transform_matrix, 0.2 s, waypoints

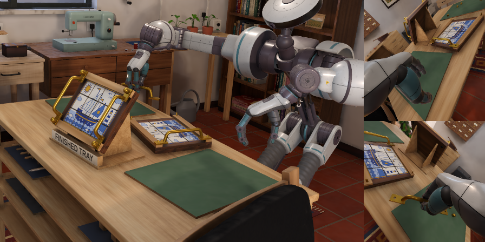R 583 -445 108, 0 1 -100, 98 20 0, 0, tips 21 51 152, 29 63 155, 6 61 152. L 679 257 121, 0 0 -100, -71 70 0, 66, tips 21 -15 153, 30 -101 155, 5 -101 154. Base. Camera 1997 1104 693, -70 -63 -32, -69 72 8
right matrix: -0.204 0.979 0.000 0.583 0.979 0.204 0.005 -0.445 0.005 0.001 -1.000 0.108; gripper: 0.000; thumb: 0.021 0.051 0.152; index: 0.029 0.063 0.155; middle: 0.006 0.061 0.152
left matrix: -0.699 -0.715 0.003 0.679 -0.715 0.699 0.000 0.257 -0.002 -0.002 -1.000 0.121; gripper: 0.066; thumb: 0.021 -0.015 0.153; index: 0.030 -0.101 0.155; middle: 0.005 -0.101 0.154
base: 0.000 0.000 0.000

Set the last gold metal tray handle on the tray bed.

right matrix: -0.413 0.911 0.000 0.595 0.911 0.413 0.016 -0.401 0.015 0.006 -1.000 0.108; thumb: 0.024 0.070 0.144; index: 0.029 0.048 0.148; middle: 0.006 0.057 0.150
left matrix: -0.695 -0.719 0.002 0.679 -0.719 0.695 0.007 0.258 -0.006 0.003 -1.000 0.121; middle: 0.006 -0.100 0.154
